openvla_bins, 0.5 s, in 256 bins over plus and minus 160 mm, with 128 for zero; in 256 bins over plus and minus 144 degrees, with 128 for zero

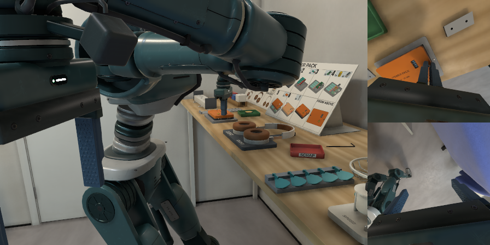R -113 70 251, 4 97 24, -28 25 -93, 110. L 195 -48 1404, 4 97 25, -50 23 -84, 6. Base. Camera 1200, -4 -97 -24

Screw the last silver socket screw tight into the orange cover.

128 128 128 128 128 128 255 128 128 128 128 128 128 30 128 128 128
